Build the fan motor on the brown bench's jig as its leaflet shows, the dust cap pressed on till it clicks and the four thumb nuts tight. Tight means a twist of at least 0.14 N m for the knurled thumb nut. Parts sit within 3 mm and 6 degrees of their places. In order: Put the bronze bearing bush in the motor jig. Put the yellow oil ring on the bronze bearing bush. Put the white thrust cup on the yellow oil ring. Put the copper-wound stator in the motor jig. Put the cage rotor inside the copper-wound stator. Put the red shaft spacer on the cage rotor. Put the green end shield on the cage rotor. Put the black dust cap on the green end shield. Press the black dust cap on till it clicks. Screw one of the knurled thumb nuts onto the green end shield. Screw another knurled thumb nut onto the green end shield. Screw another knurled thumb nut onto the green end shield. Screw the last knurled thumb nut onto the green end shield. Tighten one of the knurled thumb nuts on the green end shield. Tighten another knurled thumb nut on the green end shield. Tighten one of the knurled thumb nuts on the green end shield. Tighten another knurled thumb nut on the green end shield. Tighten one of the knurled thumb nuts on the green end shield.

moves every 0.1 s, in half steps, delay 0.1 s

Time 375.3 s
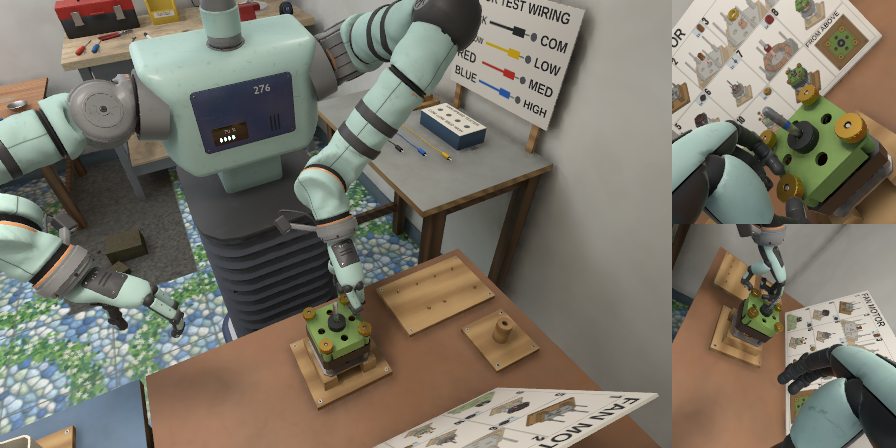C541 R432610330500600500600500492065t512501604i520578605m505579605e342574361 L498635357500600500457500590013t514479591i514443591m505464562e536538402

Li501505500
Li501505500
Lt500497498i500504498
Lt501487496i502510494m500500498
Lt502480491i503516489m500500497
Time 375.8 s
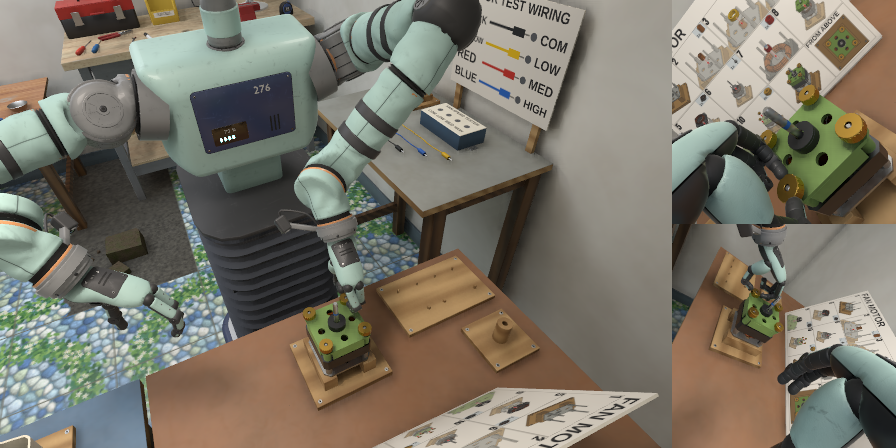C541 R432610330500600500600500492065t512501604i520578605m505579605e342574361 L498635357500600500457500590011t514479590i515448592m505464562e536538402

Lt502480490i504517488
Lt503479489i504520487m500500497
L498498501t502479489m500500497
L496500499500506500500
L497500499500532500500m500500497
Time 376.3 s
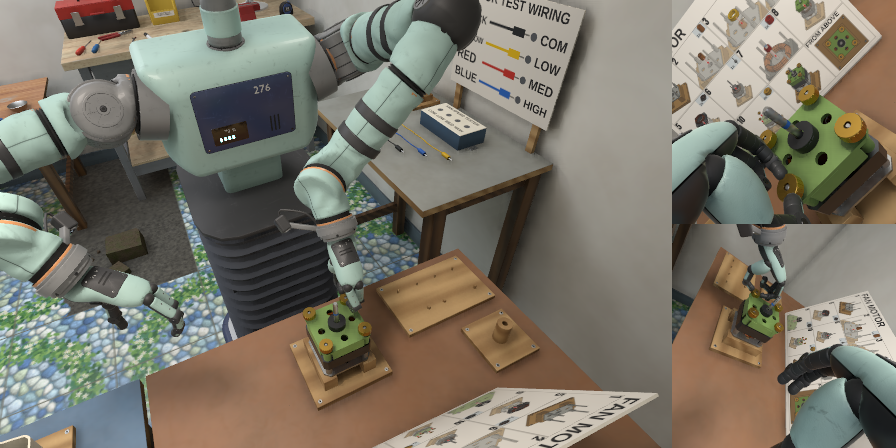C541 R432610331500600500600500492065t512501604i520578605m505579605e342574361 L498635357500600500457500590008t514476590i515448592m505464558e536538402

L497500499500558500500
L497500499500570500500e551510528
L496500499498574501500m500500498
L496500501498574501500
L498502501500574500500e516496515
